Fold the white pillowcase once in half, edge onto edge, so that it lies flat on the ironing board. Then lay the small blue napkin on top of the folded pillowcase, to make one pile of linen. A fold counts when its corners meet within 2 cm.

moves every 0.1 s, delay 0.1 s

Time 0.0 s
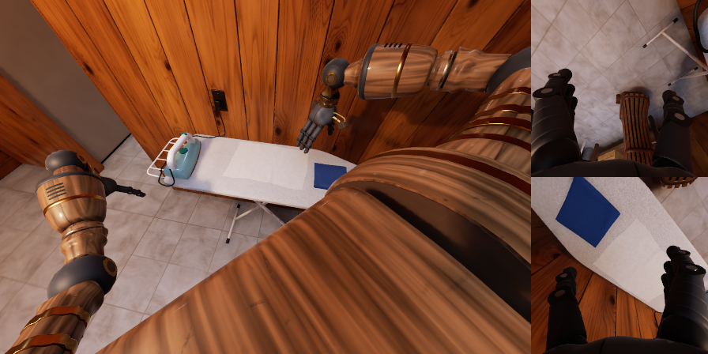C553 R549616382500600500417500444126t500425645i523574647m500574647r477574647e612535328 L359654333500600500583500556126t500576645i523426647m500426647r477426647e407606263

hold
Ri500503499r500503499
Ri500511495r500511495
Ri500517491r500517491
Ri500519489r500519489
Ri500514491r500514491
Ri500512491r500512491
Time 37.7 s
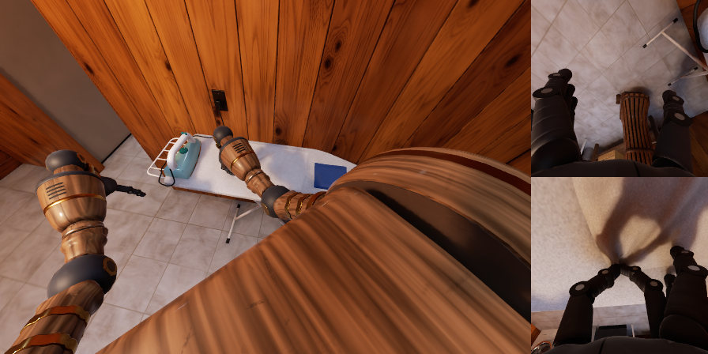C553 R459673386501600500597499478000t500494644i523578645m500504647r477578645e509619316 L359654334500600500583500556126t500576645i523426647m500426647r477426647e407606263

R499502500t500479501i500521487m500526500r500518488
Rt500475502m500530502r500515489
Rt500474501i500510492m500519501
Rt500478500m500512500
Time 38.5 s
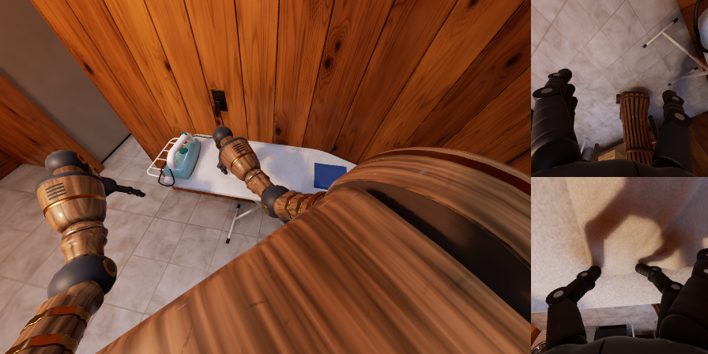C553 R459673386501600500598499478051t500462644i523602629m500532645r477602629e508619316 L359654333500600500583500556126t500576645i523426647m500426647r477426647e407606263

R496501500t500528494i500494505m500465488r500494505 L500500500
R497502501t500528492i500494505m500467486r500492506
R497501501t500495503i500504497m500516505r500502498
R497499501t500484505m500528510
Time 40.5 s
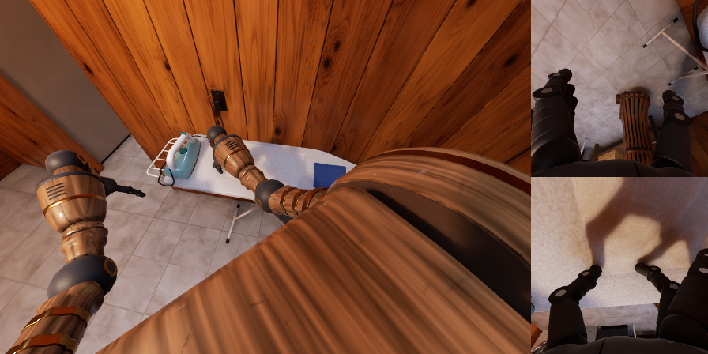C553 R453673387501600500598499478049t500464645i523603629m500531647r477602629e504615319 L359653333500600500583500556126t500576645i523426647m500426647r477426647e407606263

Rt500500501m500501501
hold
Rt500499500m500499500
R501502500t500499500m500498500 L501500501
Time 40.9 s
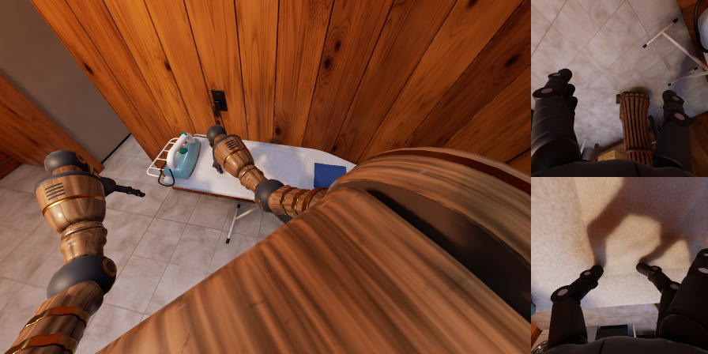C553 R453673387501600500598499478049t500466646i523603629m500533647r477602629e504615319 L359653333500600500583500556126t500576645i523426647m500426647r477426647e407606263

hold
Rt500499500m500497500
R500498500t500501500
R500495500m500497499
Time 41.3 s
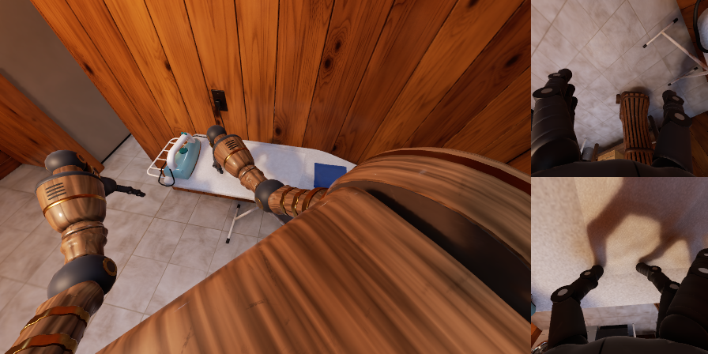C553 R453673387501600500598499478048t500466646i523603629m500532647r477602629e504615318 L359653333500600500583500556126t500576645i523426647m500426647r477426647e407606263

R497491501500500501500 L500500500
R494487501t500502499
R493486501500500501500m500501500
R493490502
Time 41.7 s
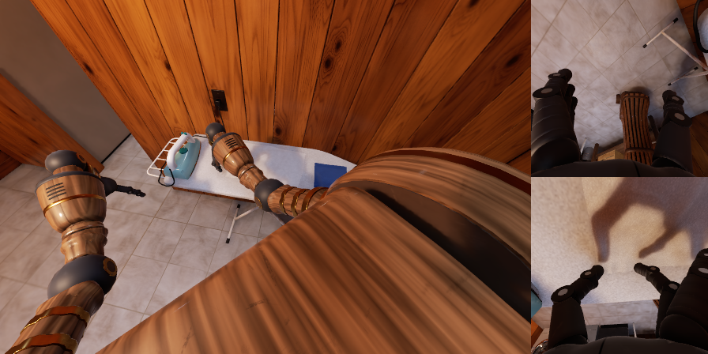C553 R452669387500600500598500478044t500467645i523603629m500529646r477602629e503614319 L359654333500600500583500556126t500576645i523426647m500426647r477426647e407606262

R495495501
R497498501
hold
hold
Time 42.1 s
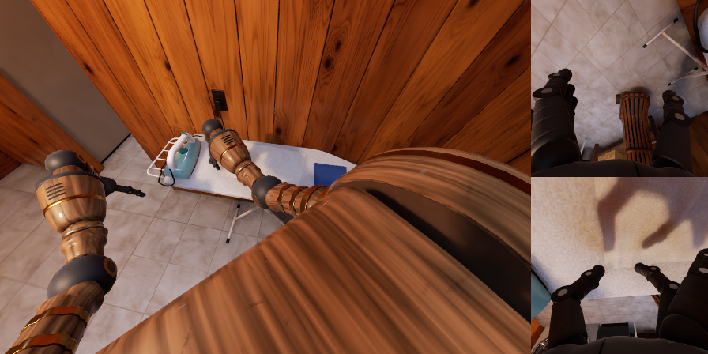C553 R449667388500600500598500478043t500469645i523603629m500530647r477602629e502612320 L359654333500600500583500556126t500576645i523426647m500426647r477426647e407606263

hold
R500503499t500502500m500497500r500500501
R500507499t500506499i500498502m500490498r500498502
R500511499t500502500i500499500m500496500r500500501
R501512499500500499500t500500501m500501500
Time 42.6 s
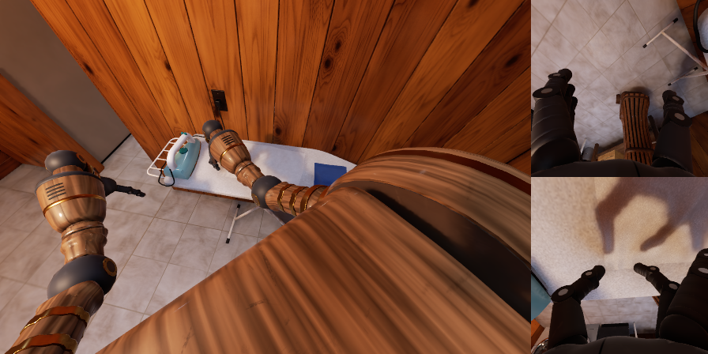C553 R449668388500600500598500478039t500470645i523603629m500527646r477602629e502612320 L359654333500600500583500556126t500576645i523426647m500426647r477426647e407606263

R501510500t500498501i500501499
R500507500i500504496
R500505500i500504496
R500503500i500504496
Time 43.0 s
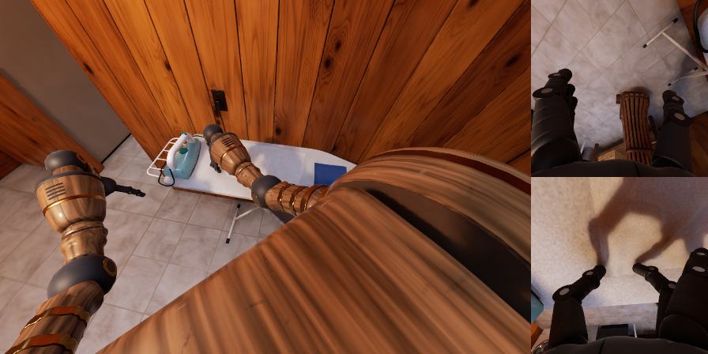C553 R449673388501600500598499478039t500470645i523599632m500527646r477602629e501612320 L359654333500600500583500556126t500576645i523426647m500426647r477426647e407606263

Rt500499500
hold
hold
R501503499t500505500i500503497m500496501
R502503499
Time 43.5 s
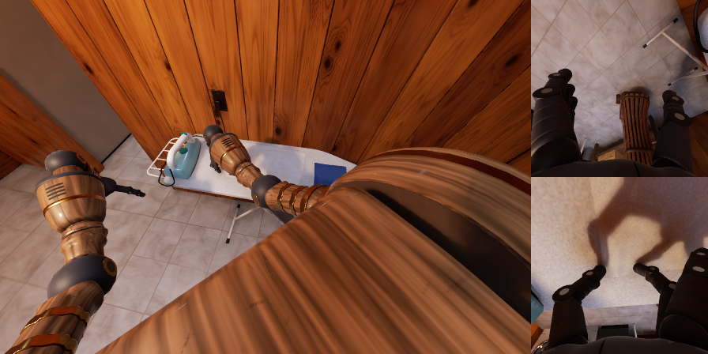C553 R449673388500600500598500478039t500471645i523599632m500528646r477602629e501612320 L359653333500600500583500556126t500576645i523426647m500426647r477426647e407606263

R504502499
R504503499t500505500m500495500
R503503499t500504499m500494499
R504503499t500514496i500501499m500479493r500496503
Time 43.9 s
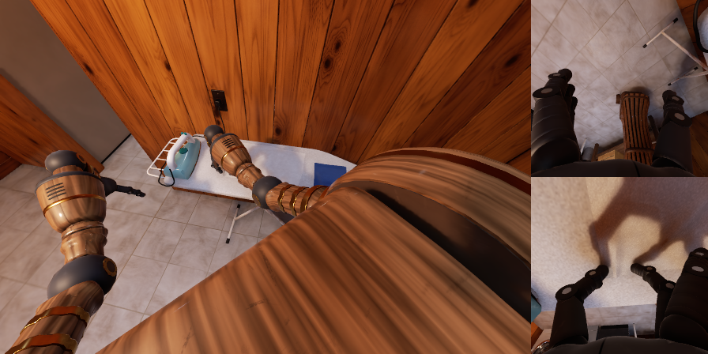C553 R450673388501600500598499478031t500475645i523599633m500524646r477602629e502612320 L359653333500600500583500556126t500576645i523426647m500426647r477426647e407606263

Rt500523491i500498501m500467485r500494505
Ri500495504r500494505 L501499500
R502500499t500512496i500495504m500488496r500494505
R501499500t500506499i500496503m500498501r500494505
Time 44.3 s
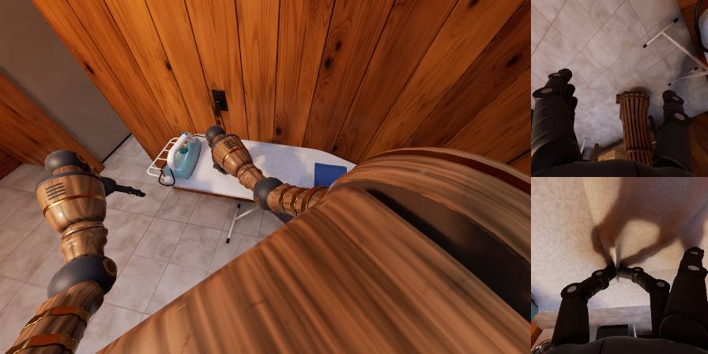C553 R451674387501600500598499478000t500487641i523593637m500504639r477597634e503613319 L359653333500600500583500556126t500576645i523426647m500426647r477426647e407606263

Rt500503501i500497502m500501503r500493505
Rt500501501m500503503r500493504 L500500500
Ri500499500m500504503r500496503
Rt500500501i500501499r500497502
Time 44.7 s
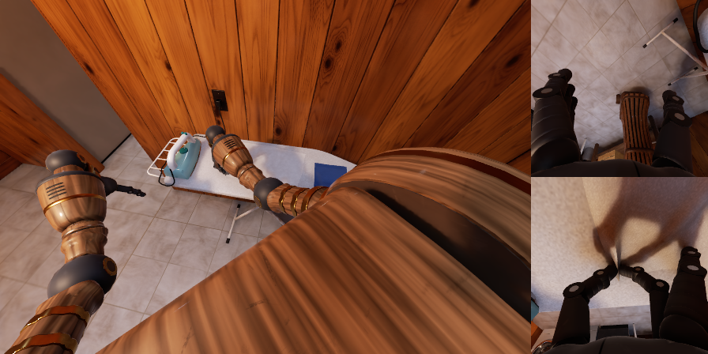C553 R451674387501600500598499478001t500488643i523589640m500507643r477589640e503614319 L360654334500600500583500556126t500576645i523426647m500426647r477426647e407606263

Rt500505499m500495498r500498501
Rt500513495i500499500m500482491r500502498
Rt500521489i500497501m500471482r500501499
Rt500521489i500495503m500471482r500497502
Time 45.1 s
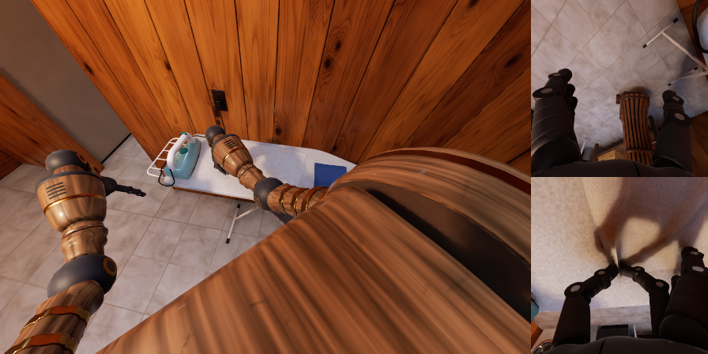C553 R451673387501600500598500478000t500490643i523589640m500507643r477588640e503614319 L359654334500600500583500556126t500576645i523426647m500426647r477426647e407606263

Ri500493504r500493504
Ri500493504
hold
Ri500496502r500497501
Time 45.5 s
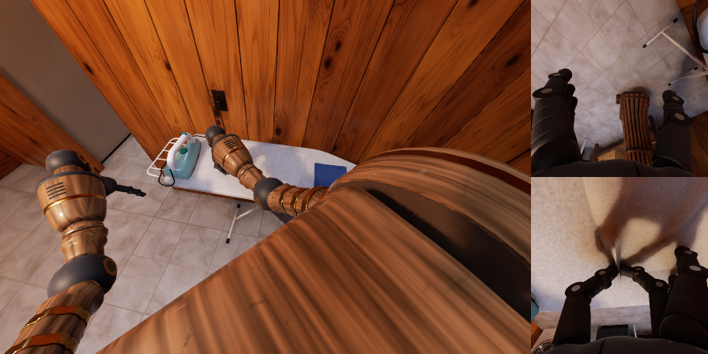C553 R451673387501600500598500478000t500490643i523582644m500507643r477583643e503614319 L360654334500600500583500556126t500576645i523426647m500426647r477426647e407606263

Rr500497501
Ri500498501r500497501
Rr500497501
Rt500521489
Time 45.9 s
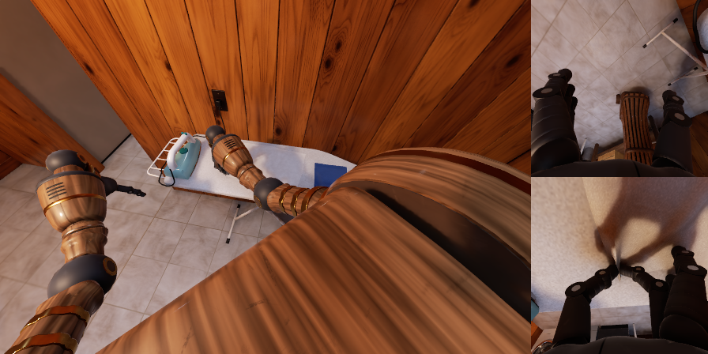C553 R451673387501600500598499478000t500490643i523579645m500507643r477579644e503614319 L360654333500600500583500556126t500576645i523426647m500426647r477426647e407606263

R500501499i500499500 L500499498
hold
hold
Rm500470481
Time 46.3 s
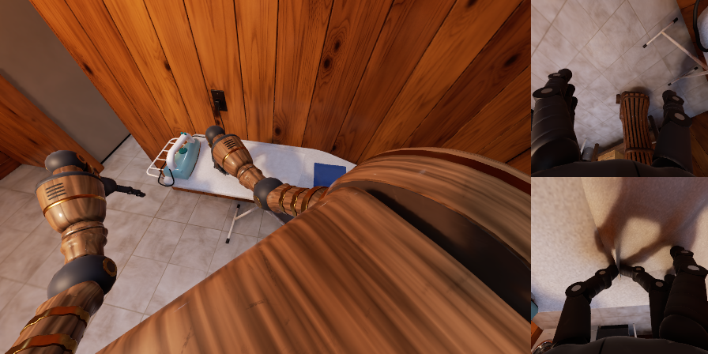C553 R451673387500600500598500478000t500490643i523578645m500507644r477578645e503613319 L359654333500600500583500556126t500576645i523426647m500426647r477426647e407606263

hold
hold
hold
hold
hold
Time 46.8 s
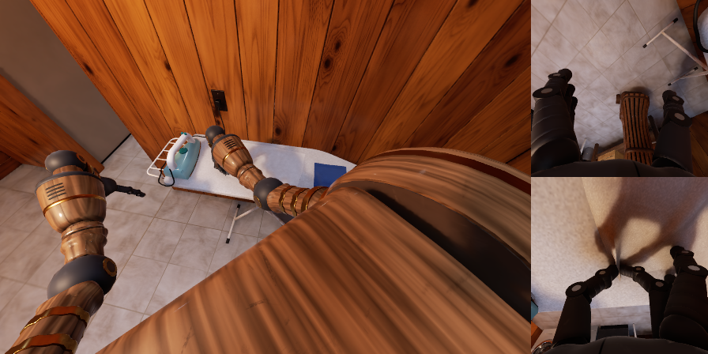C553 R451673387501600500598499478000t500491643i523578645m500507644r477578645e503614319 L359654333500600500583500556126t500576645i523426647m500426647r477426647e407606263

hold
hold
hold
hold
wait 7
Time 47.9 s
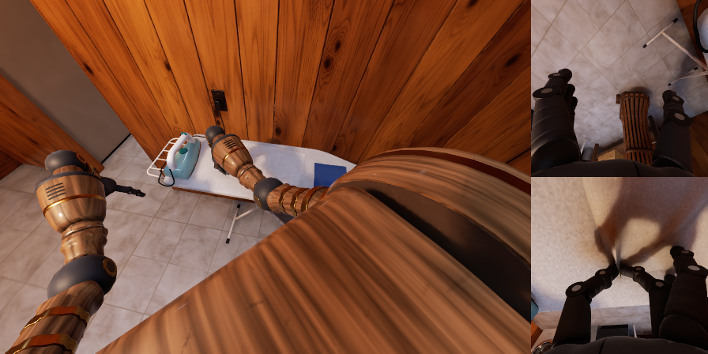C553 R451673387501600500598499478000t500491643i523578645m500507644r477578645e503614319 L359654333500600500583500556126t500576645i523426647m500426647r477426647e407606263

hold
hold
hold
hold
hold
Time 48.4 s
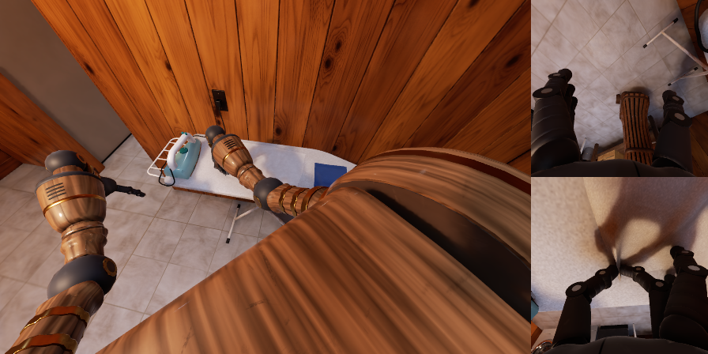C553 R451673387501600500598499478000t500491643i523578645m500507644r477578645e503613319 L359654333500600500583500556126t500576645i523426647m500426647r477426647e407606263

hold
hold
hold
R500501500 L500500500
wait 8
R504490499
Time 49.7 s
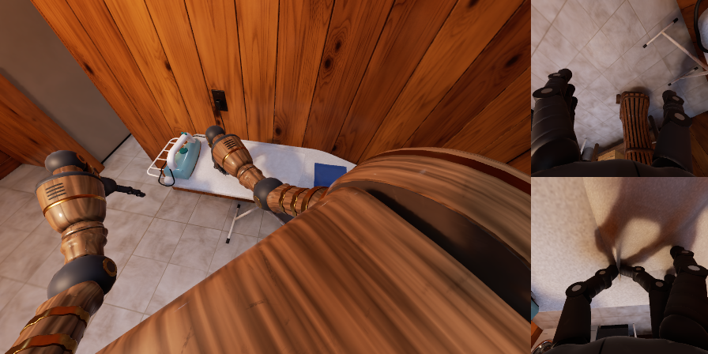C553 R451673387501600500598499478000t500491643i523578645m500507644r477578645e503614319 L359654333500600500583500556126t500576645i523426647m500426647r477426647e407606263

R509479498500501502500
R515472497501501507500 L501499500
R520470495502501511500
R526469492505500512500 L502498499
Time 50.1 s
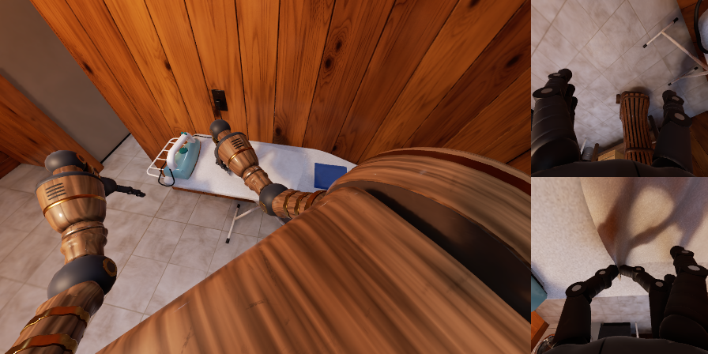C553 R456665386494600501597506477000t500490643i523578645m500507644r477578645e508618316 L360654333500600500583500556126t500576645i523426647m500426647r477426647e408606262

R530471490507500510500
R532475490508499508500
R534477490509499507500
R537481489507500505500
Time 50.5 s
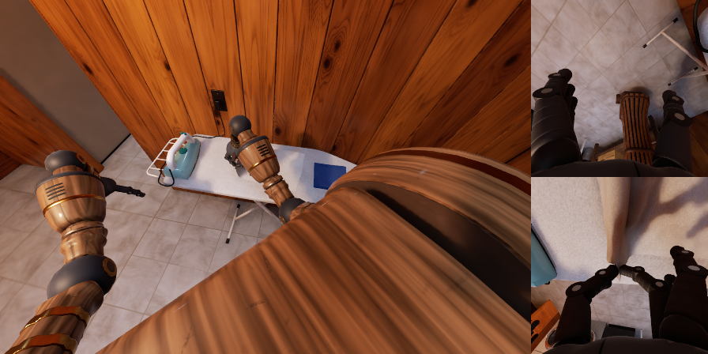C553 R469652382479597513595523479000t500490643i523578645m500507644r477578645e522629310 L359654333500600500583500556126t500576645i523426647m500426647r477426647e407606263

R541487488503501502500t500521488
R541492489
R536495491
R528497493
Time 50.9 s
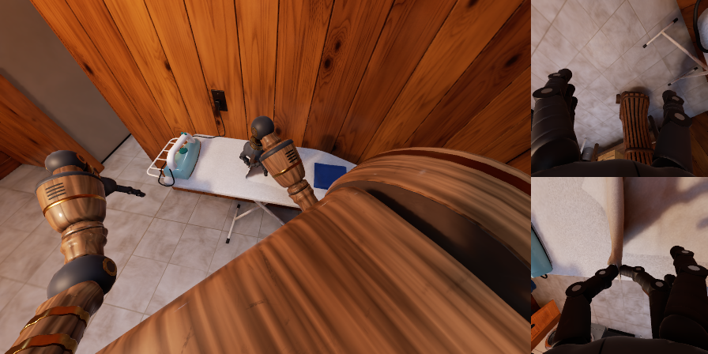C553 R485647378476596518594527480000t500490643i523578645m500507644r477578645e542633308 L359653333500600500583500556126t500576645i523426647m500426647r477426647e407606263

R519498495500500500500
R510498497
R504499499
hold
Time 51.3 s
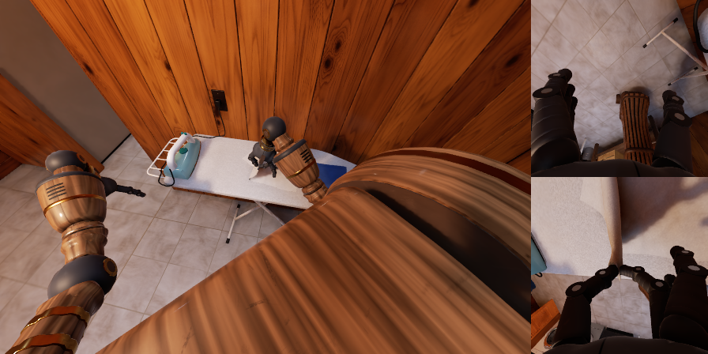C553 R493646376476595518594527480000t500490643i523578645m500507644r477578645e555633308 L359654333500600500583500556126t500576645i523426647m500426647r477426647e407606263

hold
hold
hold
L500499499
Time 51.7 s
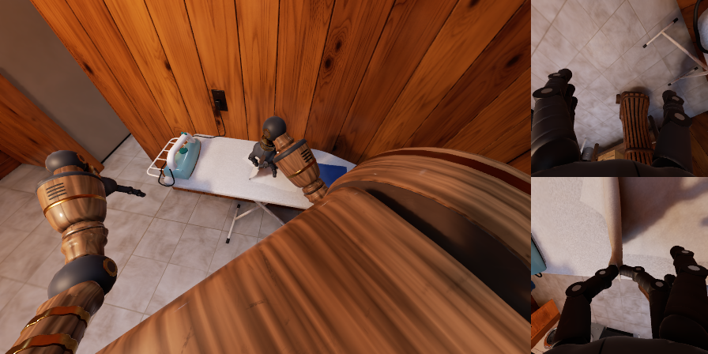C553 R493647376476596518594527479000t500490643i523578645m500507644r477578645e556632308 L360654333500600500583500556126t500576645i523426647m500426647r477426647e407606262

hold
R503500499 L500499501
R511505498499501498500
R519509496499501496500
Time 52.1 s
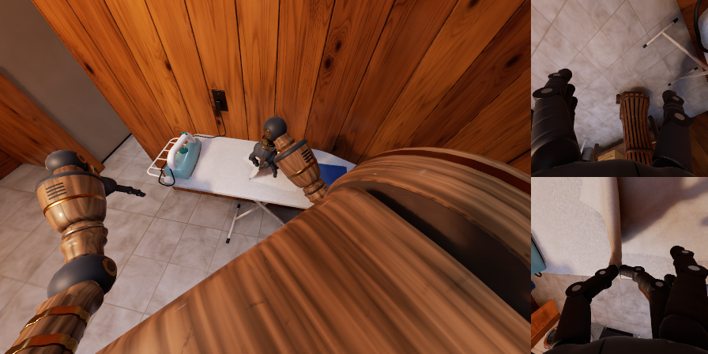C553 R494647376477596518594527479000t500490643i523578645m500507644r477578645e556632308 L359654333500600500583500556126t500576645i523426647m500426647r477426647e407606263

R528512493499501494500
R533515491498501493500
R534519491497501493500
R530523492496501493500
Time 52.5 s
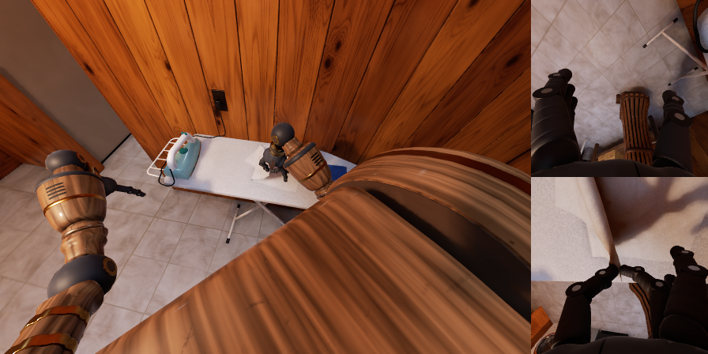C553 R507653373486598516596517477000t500490643i523578645m500507644r477578645e566631307 L359653333500600500583500556126t500576645i523426647m500426647r477426647e407606263

R526527493494501493500
R523529495492501493500
R519526496492501495500
R514521497494501496500
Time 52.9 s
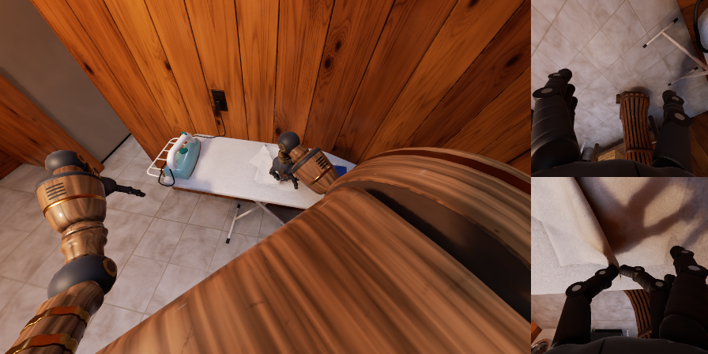C553 R518665370496600506597505474000t500490643i523578645m500507644r477578645e574630304 L359654333500600500583500556126t500576645i523426647m500426647r477426647e407606263

R510515498496500497500
R506510498497500498500
R503505499
hold
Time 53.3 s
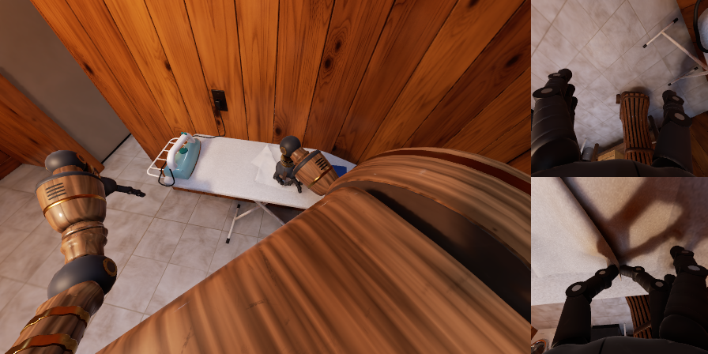C553 R522671369500600500596500474000t500490643i523578645m500507644r477578645e575630303 L359654333500600500583500556126t500576645i523426647m500426647r477426647e407606263

hold
hold
hold
R501500499
R502500499t500515492i500505498m500478487r500505498
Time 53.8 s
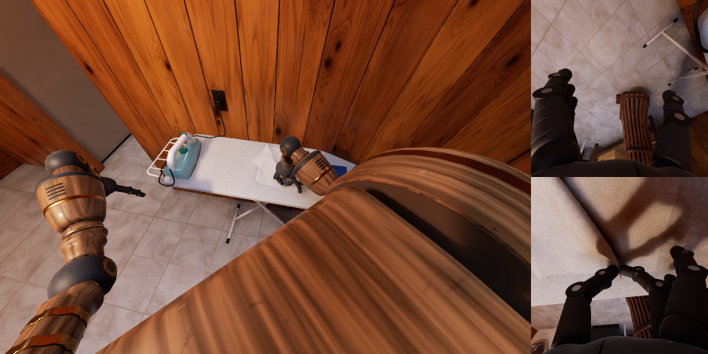C553 R522671369500600500596500474000t500490643i523578645m500507644r477578645e575630303 L359654333500600500583500556126t500576645i523426647m500426647r477426647e407606263

R504499498t500498499i500515492m500498498r500515492
R505498498t500483502i500517490m500517503r500523486
R503496499502496499500t500479502i500513491m500522503r500517489
R501494500504492499500t500480502i500513490m500523503r500512491
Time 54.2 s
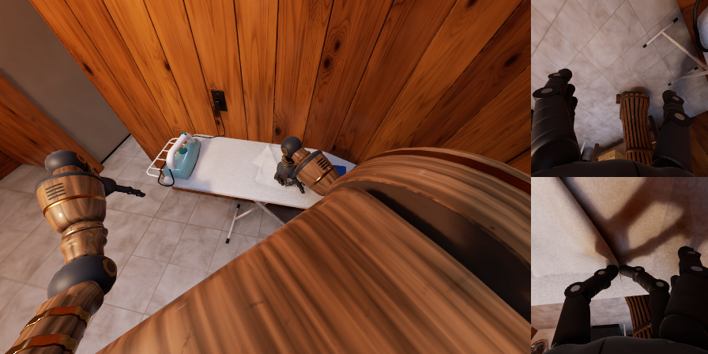C553 R523671368500600500597500474003t500488643i523589639m500508643r477590639e576629303 L359653333500600500583500556126t500576645i523426647m500426647r477426647e407606263

R500490499505488499500t500489501m500512501
R500487498506486499500i500506495m500504500
R498487501506485499500i500503498
R496489506505484499500
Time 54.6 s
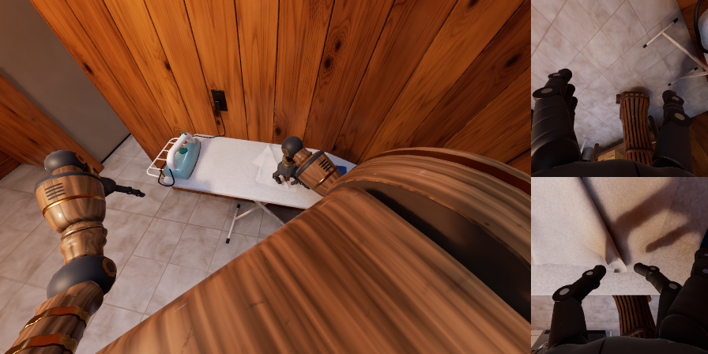C553 R523667368501600508600500490041t500470645i523601630m500529647r477602630e579629302 L359654333500600500583500556126t500576645i523426647m500426647r477426647e407606262

R490490513503484500500 L501500501
R485490518501484500500
R483491521500483500500
R483492521500483500500
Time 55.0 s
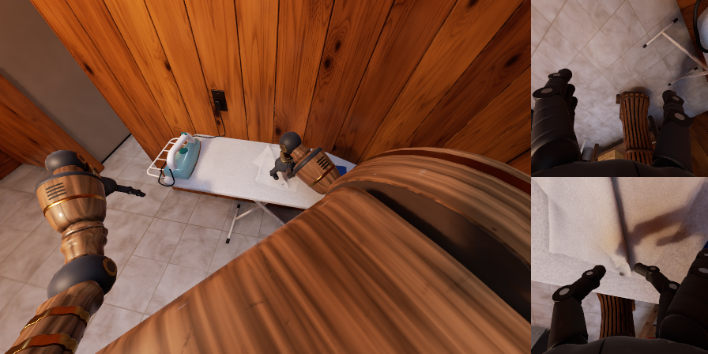C553 R519662373499599512599499515041t500470645i523603629m500529647r477602630e574629305 L359654333500600500583500556126t500576645i523426647m500426647r477426647e407606263

R482491520500484500500
R483490520500484500500
R483491521500483500500
R482492522501483500500
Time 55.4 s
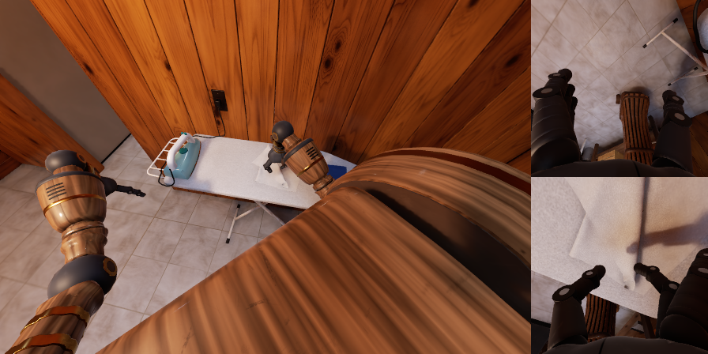C553 R512659383496599511592500539041t500470645i523602629m500529647r477602630e563629312 L359654333500600500583500556126t500576645i523426647m500426647r477426647e407606263

R479494525501483501500
R477496529500484500500
R475498533500484500500
R473500534501484500500
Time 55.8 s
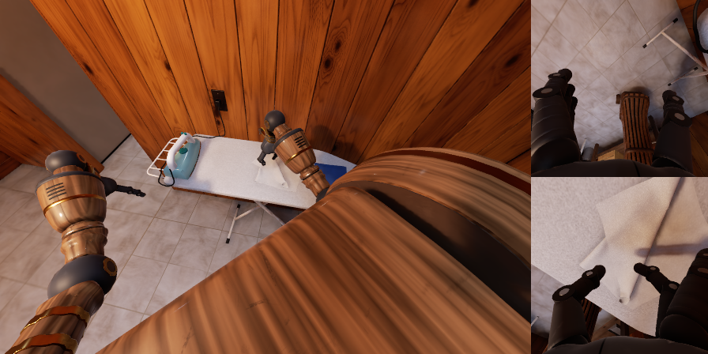C553 R503656394493599509579500561041t500470645i523602629m500529647r477602630e550626320 L359654333500600500583500556126t500576645i523426647m500426647r477426647e407606263

R476500531501485500500
R480499526501488500500 L500499499
R487500519501491501500 L501499500
R492500513501494500500 L501500501
